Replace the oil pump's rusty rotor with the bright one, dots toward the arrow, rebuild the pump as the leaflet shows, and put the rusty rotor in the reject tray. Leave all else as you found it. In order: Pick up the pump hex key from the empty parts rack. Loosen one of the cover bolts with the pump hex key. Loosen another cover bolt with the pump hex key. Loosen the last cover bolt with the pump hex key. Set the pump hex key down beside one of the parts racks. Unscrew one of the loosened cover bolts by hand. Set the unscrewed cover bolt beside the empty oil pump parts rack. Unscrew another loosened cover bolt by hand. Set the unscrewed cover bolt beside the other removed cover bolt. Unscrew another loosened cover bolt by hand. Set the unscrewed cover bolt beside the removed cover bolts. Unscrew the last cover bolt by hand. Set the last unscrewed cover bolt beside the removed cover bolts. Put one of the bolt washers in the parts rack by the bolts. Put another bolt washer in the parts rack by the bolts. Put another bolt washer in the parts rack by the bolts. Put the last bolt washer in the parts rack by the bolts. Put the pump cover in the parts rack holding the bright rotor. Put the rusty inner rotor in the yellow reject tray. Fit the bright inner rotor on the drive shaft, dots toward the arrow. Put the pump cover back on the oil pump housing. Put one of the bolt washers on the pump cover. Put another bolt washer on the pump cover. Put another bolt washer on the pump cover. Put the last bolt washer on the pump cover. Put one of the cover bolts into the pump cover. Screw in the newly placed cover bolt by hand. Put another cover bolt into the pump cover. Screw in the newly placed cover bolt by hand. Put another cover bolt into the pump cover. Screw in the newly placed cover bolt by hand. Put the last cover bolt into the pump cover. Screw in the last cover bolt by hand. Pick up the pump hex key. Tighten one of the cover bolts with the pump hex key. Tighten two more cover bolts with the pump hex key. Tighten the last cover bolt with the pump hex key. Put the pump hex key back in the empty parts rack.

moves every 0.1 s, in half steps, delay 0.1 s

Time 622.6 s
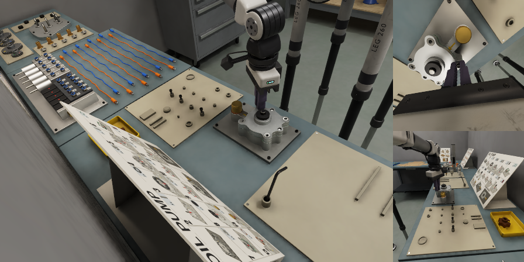C545 R530619388501600500493500600009e494540469

R500500502502592500500
R500500500502572500500
R500498500502544500500
R500498500500518500500
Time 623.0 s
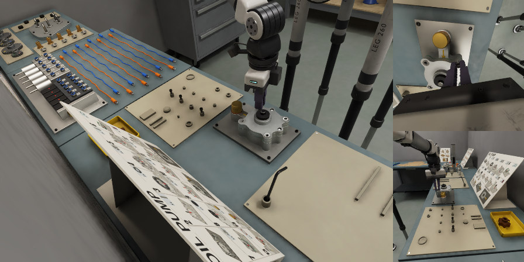C545 R530619388501600500553500585009e495536468

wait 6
R500496500500500500506
hold
hold
hold
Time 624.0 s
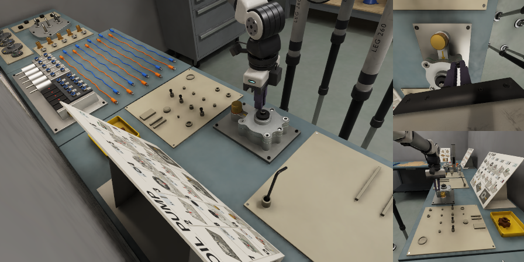C545 R530619388501600500556500583009e496535468

hold
hold
R500502500500492500500
R500502500500470500500
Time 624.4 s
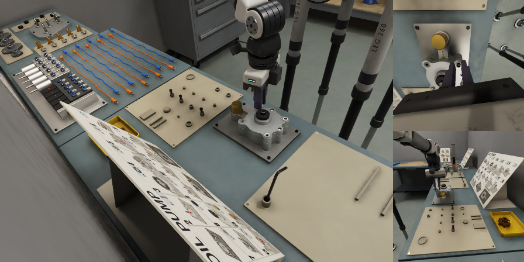C545 R530618388501600500556500583015e496535468

R500500500500444500500
R500500500500418500500
R500500500500402500500
R500500500500394500500
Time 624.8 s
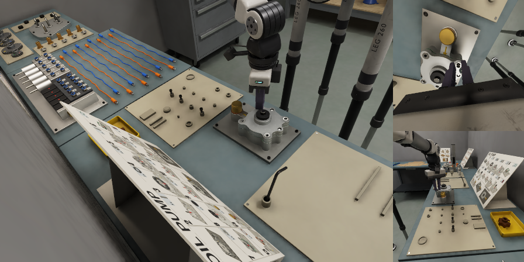C545 R530618388501600500520500598015e495537468

R500500500500392500500
R500500500500392498500
R500500500500392498500e494524502
R500500500498394500500
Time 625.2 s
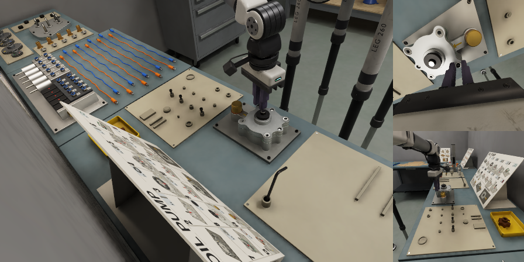C545 R530618388501600501443500582015e494541469

R500500500498394500500
R500500500500392500500
R500500498500392500500
R502500498500392500500
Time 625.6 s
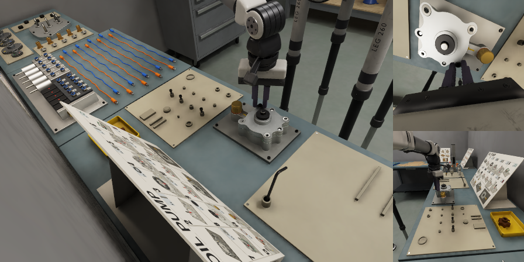C545 R530618388501600501401500515015e493545469

R502500500500392500500e498520502
R500500502500394498500
R498500500500394498500
R498498500498392500500
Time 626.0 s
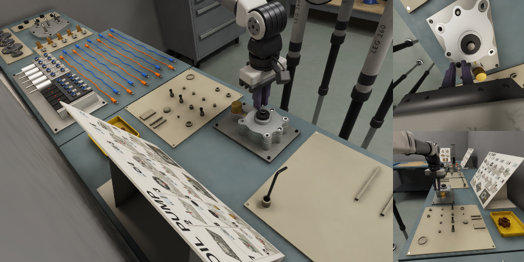C545 R530619388500600501421501439015e493548469

R502500500498392500500
R500502500500392500500
R500500498500392500500
R500500500500394500500
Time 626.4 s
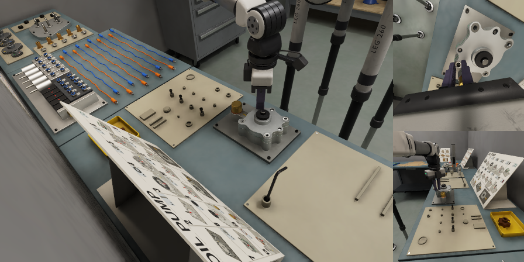C545 R530618388500600500490500401015e493551470

R500500500500394500500
R500500500500392500500
R500500500500392500500
R500500500500392500500
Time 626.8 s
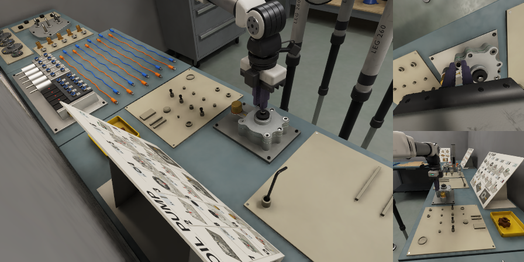C545 R530618388500600500565500424015e492553470

R500498500500398500500
R500498500500418500500
R500500500500442500500
R500500500500470500500
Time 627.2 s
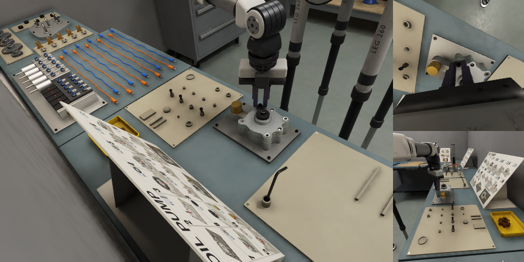C545 R530618388500600500599500487015e492555470

hold
hold
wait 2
R500502500
hold
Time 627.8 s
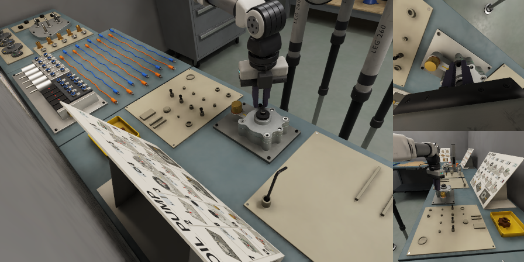C545 R530618388500600500600500500015e492555470

R500502500
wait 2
R500500500500500500495
hold
R500500500500500500495
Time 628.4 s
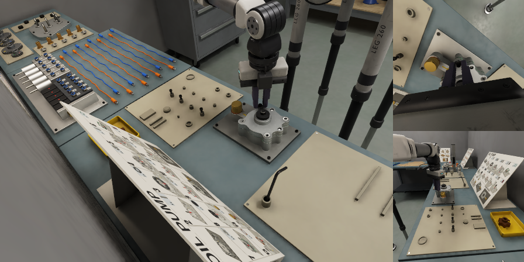C545 R530619388500600500600500500015e492555470

hold
R500500500500500500497
hold
hold
hold
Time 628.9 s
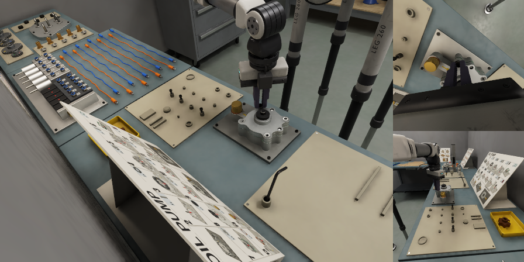C545 R530619388500600500600500500010e492555470

R500500500500500500497
R500500500500500500497
hold
R500500500500516500500
R500500500500542500500
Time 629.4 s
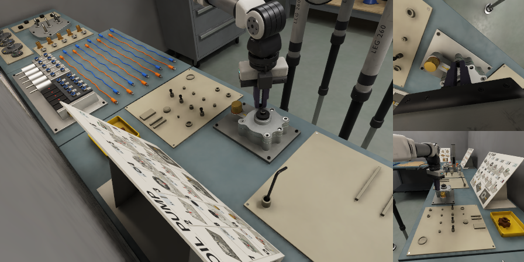C545 R530619388500600500600500498009e492555470

R500500500500570500500
R500500500500592500500
R500500500502604500500
R498500500502608500500
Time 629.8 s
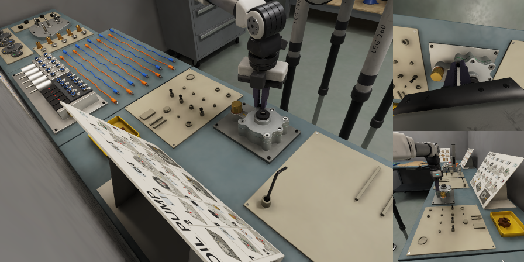C545 R530619388500600500583500445009e492554470

R498500500500608500500
R500500500500608500500
R500500500500606500500
R500500500500606502500e502490498
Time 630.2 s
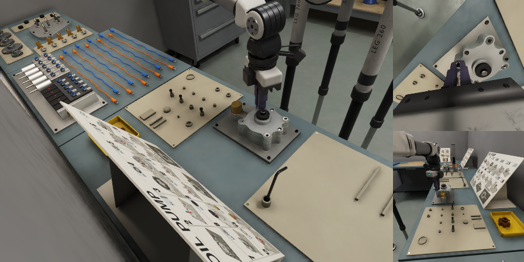C545 R530619388501600500517500401009e493551470

R500500500500608502500
R500500500500608500500
R500500500500608500500
R500500500502608500500
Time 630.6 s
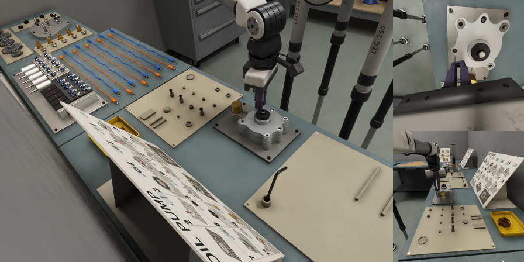C545 R530619388500600500440500420009e493548470

R500500500502608500500
R500500500500606500500
R500500500500586502500e502492500
R498500500500558502500
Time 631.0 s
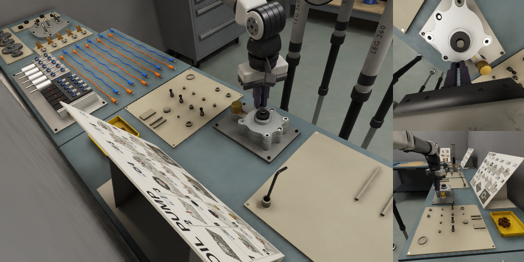C545 R530619388501600500401501486009e494544469

R498500500500540500500
R500500500500536500500
R500500500500536500500
R500500500500534500500
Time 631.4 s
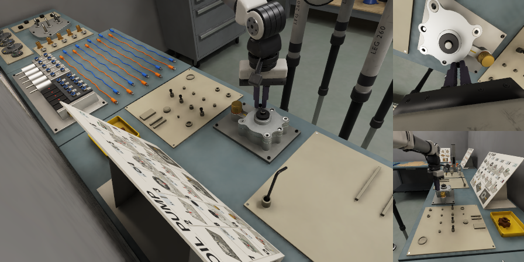C545 R530619388501600501402501517009e494543469

R498500500500534500500
R500500500500536500500
R500500500500536500500
R500500500502536500500
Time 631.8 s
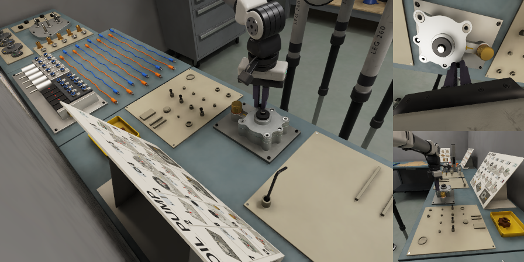C545 R530619388501600500410501543009e494542469

R500500500500498500500
hold
hold
hold
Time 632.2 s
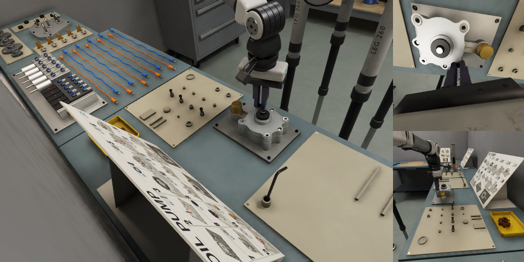C545 R530619388501600500411501545009e495541469

hold
R500500500500500500510
hold
hold
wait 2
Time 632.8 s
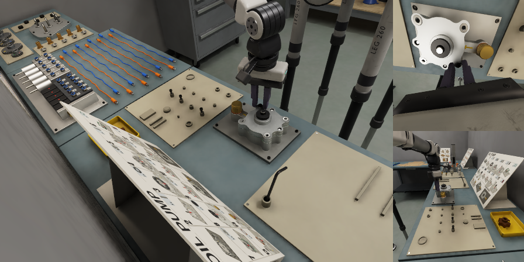C545 R530619388501600500411501545019e495541469

hold
R500482500500494500500
R498466502500486502500
R488468508500478502500
R479478515500472500500
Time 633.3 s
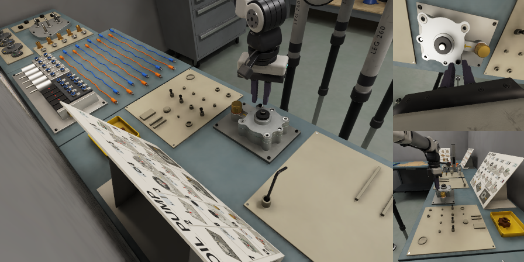C545 R530614388500600500408500538019e495539470

R471488517500470500500
R469496519500466500500
R469500519500464500500
R467498521500466500500
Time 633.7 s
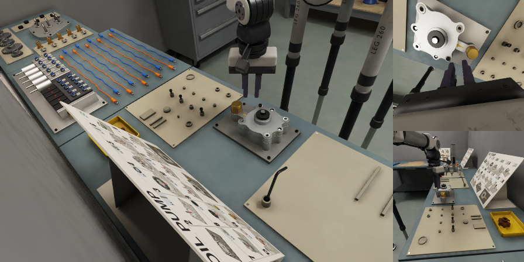C545 R523612392500600500401500515019e497540477

R467496521500466500500
R467496519500466500500
R469498519500466500500
R469498521500466500500
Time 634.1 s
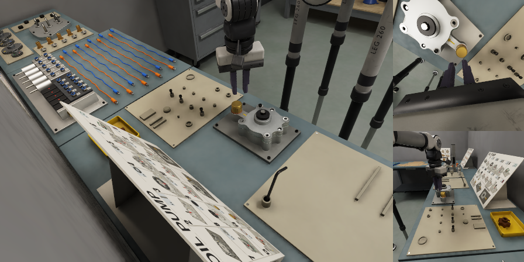C545 R516611397500600500401500489019e499543484

R467500521500466500500
R463502521500466500500
R463502521500466502500
R461502521500466502500
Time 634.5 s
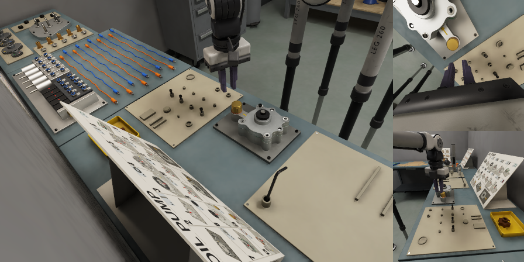C545 R508611401500600500407500464019e501546491

R461504521500464500500
R461504523500464500500
R461504523500466500500
R461502523500466500500
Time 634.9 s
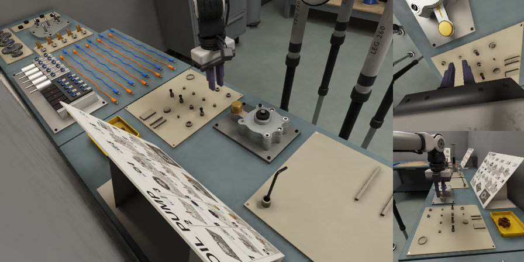C545 R500612406500600500420500440019e503549496

R461502521500466500500
R461502519500466500500
R459502520500466500500
R459502522502466502500
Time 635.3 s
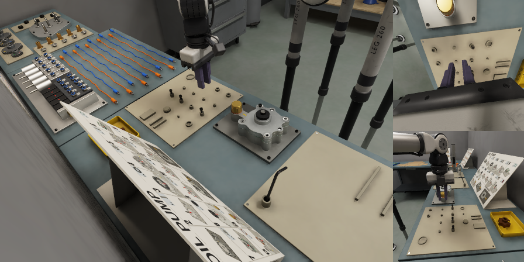C545 R491612411501600500438500422019e505552500

R459502522502466502500
R459502522500466500500
R461504521500464500500
R461504521500464500500
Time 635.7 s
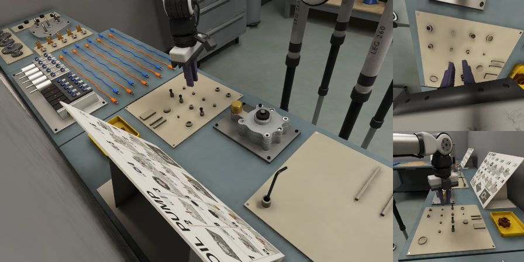C545 R482613416500600500460500408019e506553502

R461502523500466500500
R459502526500466500500
R453510528500466500500
R445520530500470502500
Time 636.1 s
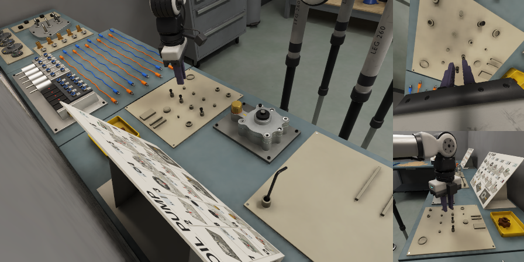C545 R473614421501600500486500401019e507555504

R449528528500476502500
R459534524500482500500
R476536513
R492534502
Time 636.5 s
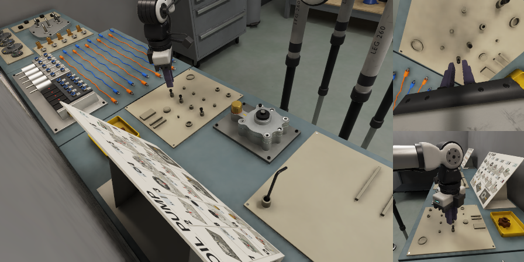C545 R463620426501600500502500400019e508559505

R500520498
R500506500
hold
hold
R500504500500500500503
